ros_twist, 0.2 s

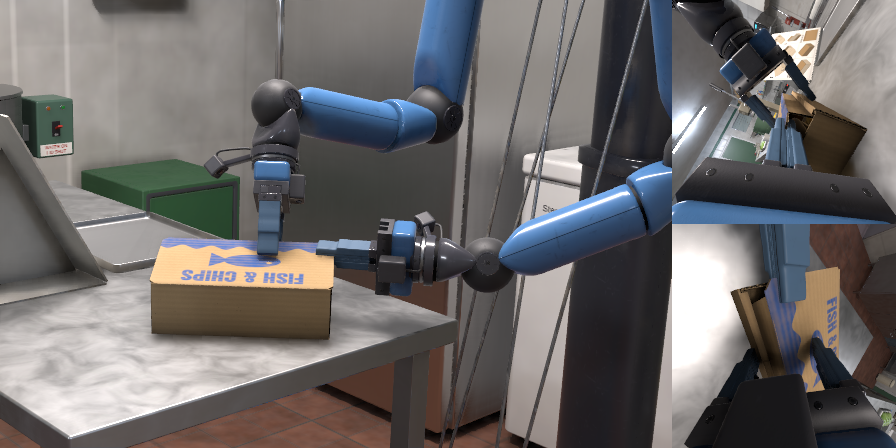R 492 -45 82, 23 44 -87, 41 77 50, 76. L 430 6 92, 82 -57 1, -10 -16 -98, 2. Base. Camera 1125 1331 512, -46 -85 -25, -89 46 4

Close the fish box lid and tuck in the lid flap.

right_twist: {linear: {x: 0.001, y: 0.004, z: -0.003}, angular: {x: 0.00, y: 0.00, z: 0.00}}
right_gripper: {position: 0.076}
left_twist: {linear: {x: 0.000, y: 0.000, z: 0.000}, angular: {x: 0.00, y: 0.00, z: 0.00}}
left_gripper: {position: 0.000}
cmd_vel: {linear: {x: 0.000, y: 0.000}, angular: {z: 0.00}}
